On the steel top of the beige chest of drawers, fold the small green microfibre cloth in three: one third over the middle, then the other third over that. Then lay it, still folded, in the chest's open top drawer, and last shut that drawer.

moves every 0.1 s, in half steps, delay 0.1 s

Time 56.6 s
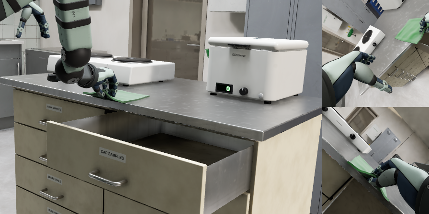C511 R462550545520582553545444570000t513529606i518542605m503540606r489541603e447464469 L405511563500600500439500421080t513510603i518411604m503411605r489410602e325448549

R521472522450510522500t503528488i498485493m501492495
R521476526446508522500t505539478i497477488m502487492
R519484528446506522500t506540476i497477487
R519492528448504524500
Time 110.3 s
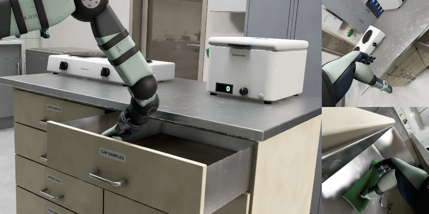C511 R471590510500600500421500561080t512493603i518585604m503587605r489581602e460489473 L404511563500600500439500421080t513510603i518411604m503411605r489410602e325448549

R498464498t501501501m500501500r500504500
R498452496t501503501i500499501m500498501r500503500
R499440490t501501500i500501500m500499501r500505500
R500422486t500498500i500503499r500505500
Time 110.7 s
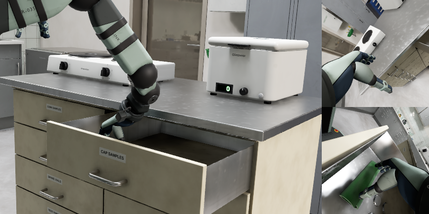C511 R471582510500600500421500561080t513492604i517587605m503589605r489586602e458483472 L404511563500600500439500421080t513510603i518411604m503411605r489410602e325448549

R502412482
R502410480
R500422484
R499446488
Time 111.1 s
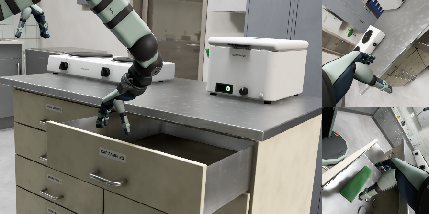C511 R472564506500600500421500561080t513490603i517589604m503589605r489590602e453471466 L404511563500600500439500421080t513510603i518411604m503411605r489410602e325448549

R499468492
hold
hold
hold
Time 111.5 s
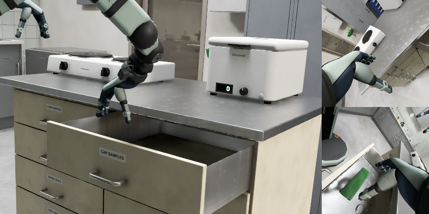C511 R472558504500600500421500561080t513490603i517589604m503589605r489590602e451466463 L404511563500600500439500421080t513510603i518411604m503411605r489410602e325448549

hold
R500498486
R504498465
R511498436
R517498414498500502500
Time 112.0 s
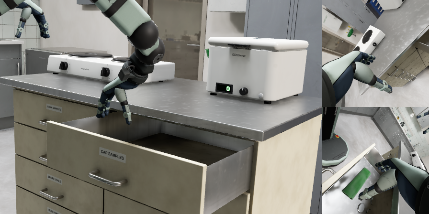C511 R473558501500600500421500561080t513490603i517589604m503589605r489590602e451466461 L404511563500600500439500421080t513510603i518411604m503411605r489410602e325448549

R519498399
R520498393496500502500
R515502396
R507510401500500498500
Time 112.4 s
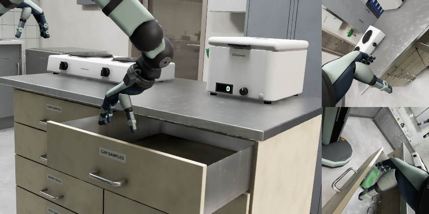C511 R478558481498600499421500561080t513490603i517589604m503589605r489590602e452466452 L404511563500600500439500421080t513510603i518411604m503411605r489410602e325448549

R495526416506500495500
R485544435507500493500
R486560461507500493500
R495564489507500493500e524536495
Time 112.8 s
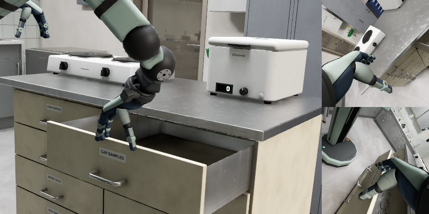C511 R478564463501600502421500561080t513489603i517589604m503589605r489590602e454468447 L404511563500600500439500421080t513510603i518411604m503411605r489410602e325449550

R505552511509502495500
R515532528511506495500
R525520545517518494500
R531516559525528493500
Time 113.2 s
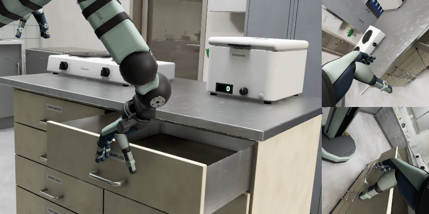C511 R479575464505599509422498563080t513489603i517589604m503589605r489590602e458475445 L405511563500600500439500421080t513510603i518411604m503411605r489410602e325449549

R534516569531538492500
R536518574535544492500
R537518576537544492500
R535520577538544494500r497500500
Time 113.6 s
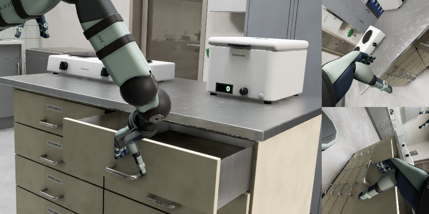C511 R487579479514595528440486579080t513489603i517589604m503589605r491590602e461482437 L404511563500600500439500421080t513510603i518411604m503411605r489410602e324449549

R533520577536546494500
R532518573534544494500
R531514565530536495500r497501500
R530510553524526495500
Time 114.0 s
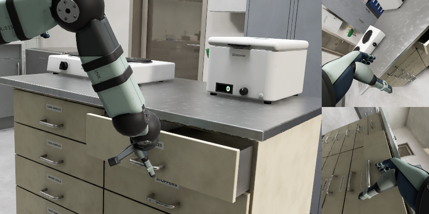C511 R495583496530584545467465588080t512489603i517589604m503589605r490589602e464495430 L404511563500600500439500421080t513510603i518411604m503411605r489410602e324449550

R525504543513516494500
R522500534508506495500r498501500
R519498530
R517500526502500498500r499502500
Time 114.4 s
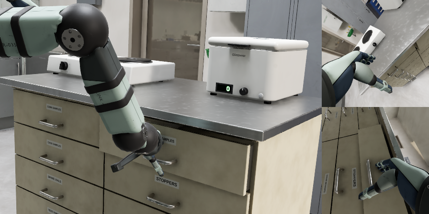C511 R502585505538578550477456587080t512489603i517589604m503589605r489589602e466504431 L404511563500600500439500421080t513510603i518411604m503411605r489410602e325449549

R512498521502500498500
R505498511
R501498506
Rr500502499
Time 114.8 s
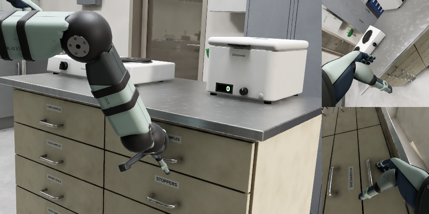C511 R505585510539577551477455586080t512489603i517589604m503589605r489590603e467506434 L404511563500600500439500421080t513510603i518411604m503411605r489410602e325449549

R498498502
hold
Rr499503499
R500498504r499504499
R503498506
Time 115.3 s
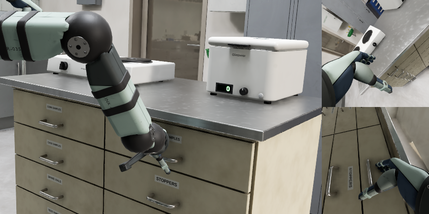C511 R505585510539576551477454586080t512489603i517589604m503589605r489589602e467506435 L404511563500600500439500421080t513510603i518411604m503411605r489410602e324449550

hold
R501500506
Rr498505498
hold
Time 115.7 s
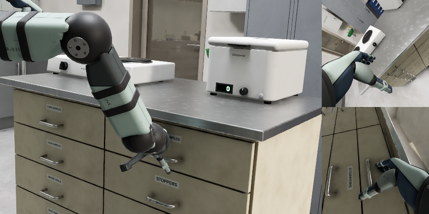C511 R505585510539576552476454586080t512489603i517589604m503589605r491589603e467507435 L404511563500600500439500421080t513510603i518411604m503411605r489410602e325449550

R498498504r497506498
R494494499496502502500
R487490489494502505500
R475484471491500507500r497506499
R463480454487500510500r499501500
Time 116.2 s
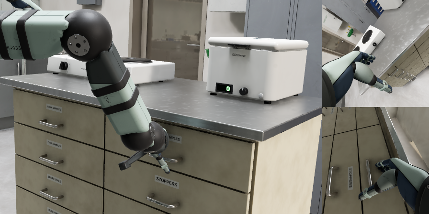C511 R504584510538578550478455586080t512489603i517589604m503589605r489592601e466505434 L405511563500600500439500421080t513510603i518411604m503411605r489410602e325449550

R458474448487500510500r501497501
R460476452487500510500r502496501e481446476 L496498498
R470482465489500509500r502497501e487460487
R479488478493500507500
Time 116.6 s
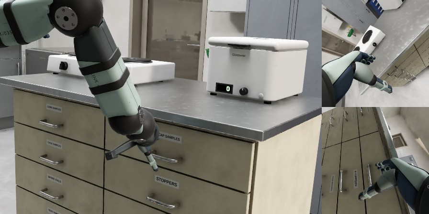C511 R497580499533584543480462590080t512489603i517589604m503589605r488592602e463494427 L404511563500600500439500421080t513510603i518411604m503411605r489410602e324449549

R489494489
hold
R498498498
hold
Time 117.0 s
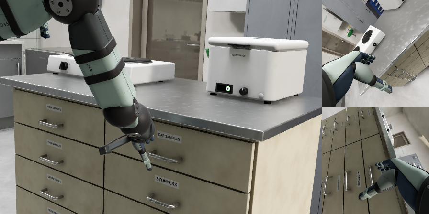C511 R494579496530586540482464591080t512489603i517589604m503589605r490591602e462490427 L404511563500600500439500421080t513510603i518411604m503411605r489410602e325449550

hold
hold
hold
R498496500
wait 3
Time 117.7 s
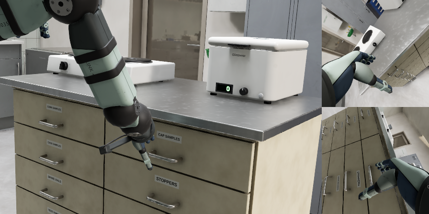C511 R494578496530586540481464591080t512489603i517589604m503589605r490591602e462490427 L404511563500600500439500421080t513510603i518411604m503411605r489410602e324449550

hold
hold
hold
hold
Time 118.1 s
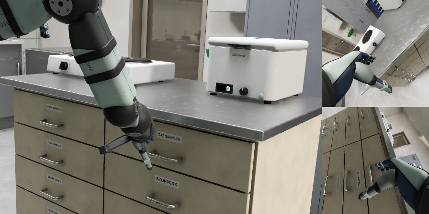C511 R494578496530586540481464591080t512489603i517589604m503589605r490591602e462490427 L404511563500600500439500421080t513510603i518411604m503411605r489410602e324449550

hold
hold
hold
hold
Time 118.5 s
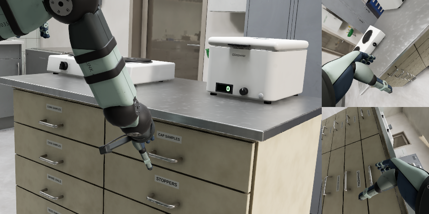C511 R494578496530586540481464591080t512489603i517589604m503589605r490591602e462490427 L404511563500600500439500421080t513510603i518411604m503411605r489410602e324449550

done
